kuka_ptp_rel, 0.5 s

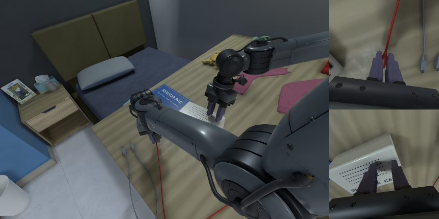R joints -20 3 -27 106 -9 -78 -36, 276 -38 107, 6 19 -98, -94 34 1, 32. L joints 8 1 -16 72 -14 -78 -15, 445 143 48, 1 0 -100, 69 72 1, 12. Torso joints 630. Base. Camera 147 359 559, 50 -51 -70, -80 -58 -15

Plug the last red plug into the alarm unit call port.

L: PTP_REL {A1 -11.38, A2 6.76, A3 -7.18, A4 15.10, A5 -14.95, A6 -0.66, A7 -12.57}
L: GRIP(0.4)
